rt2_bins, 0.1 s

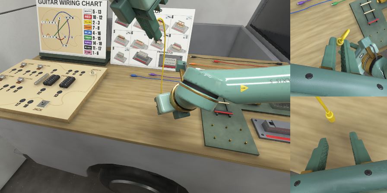R 518 14 68, 51 27 -82, 47 -88 0, 39. L 536 69 293, 47 -34 -81, -57 -82 1, 10. Base. Head 12 42. Camera 188 17 407, 73 15 -67, 21 -98 0

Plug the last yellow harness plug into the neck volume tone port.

0 132 130 128 128 128 128 158 128 128 128 128 128 128 255 128 128 128 128 128
